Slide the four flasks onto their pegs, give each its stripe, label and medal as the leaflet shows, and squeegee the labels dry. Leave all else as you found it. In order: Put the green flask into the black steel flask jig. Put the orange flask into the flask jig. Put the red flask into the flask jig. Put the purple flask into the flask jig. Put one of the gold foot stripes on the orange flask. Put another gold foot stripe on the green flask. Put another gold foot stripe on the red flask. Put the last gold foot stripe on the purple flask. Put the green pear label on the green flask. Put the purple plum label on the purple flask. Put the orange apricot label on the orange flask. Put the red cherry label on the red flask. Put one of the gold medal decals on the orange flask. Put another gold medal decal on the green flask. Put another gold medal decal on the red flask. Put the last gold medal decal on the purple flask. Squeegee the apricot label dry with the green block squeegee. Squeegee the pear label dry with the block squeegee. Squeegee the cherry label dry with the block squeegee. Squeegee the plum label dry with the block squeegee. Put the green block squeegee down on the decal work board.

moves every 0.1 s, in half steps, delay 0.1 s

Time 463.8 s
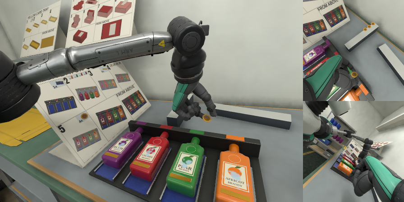C522 R573547275449582526427443537000t521544580i518547624m506544575r490540567l478539560e618546177 L532551335559580494559452435008t515470624i515437625m507456574r490460566l479461559e435509306 E529507

L518494449512520512500
L518494447510520512500
L518496449510520510500
L518500451510518510500
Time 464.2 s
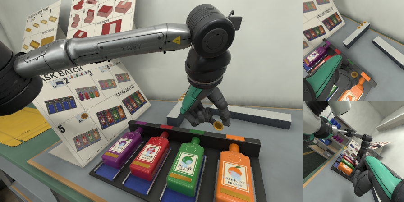C522 R573547275449582526427443537000t521544580i518547624m506544575r490540567l478539560e618546177 L535551323550586493552464422008t515470624i515437625m507456574r490460566l479461559e439505305 E529507

L516506453510518510500
L514514458508516508500e518486493
L511522466506512506500
L509522474506510506500
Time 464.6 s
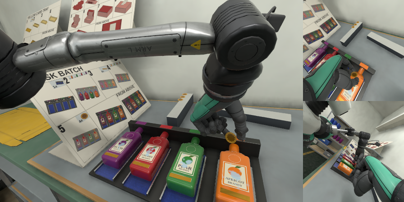C522 R573547275449582526427443537000t521544580i518547624m506544575r490540567l478539560e618546177 L538553314544590493544473414008t515470624i515437625m507456574r490460566l479461559e443502303 E529507

L507520480504508504500
L505516484502506504500
L502512488502504502500
L502506492
